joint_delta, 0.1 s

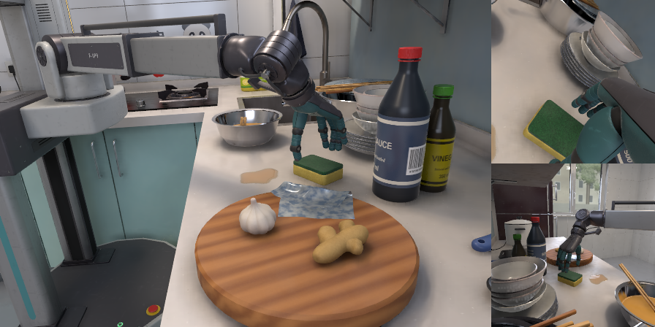R joints 43 90 256 36 -81 -79, 674 -425 887, 0 0 -100, 83 55 0, 79, tips 15 1 122, 21 95 122, 4 95 123, -12 96 120, -28 95 102. Torso joints 593. Camera 499 -1130 1141, 4 93 -36, 100 -6 -6

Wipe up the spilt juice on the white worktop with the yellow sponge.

R500500499500501500501t500499500i500500500m500501500r500501500l500500500
